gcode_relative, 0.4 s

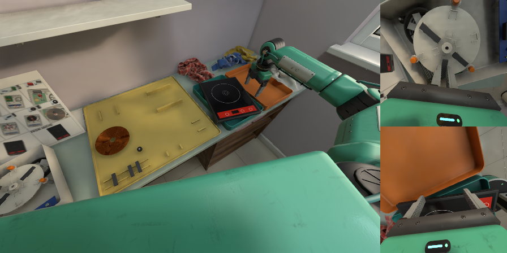R 618 -468 886, 0 0 -100, -100 -7 0, 100. L 317 657 879, 0 -1 -100, -100 -4 0, 13. Base. Camera 122 -13 1362, 54 -11 -83, -20 -98 0

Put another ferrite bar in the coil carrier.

T2 G91 G1 X0.0 Y1.0 Z-10.7 A0.0 B0.0 C0.0 S0.0
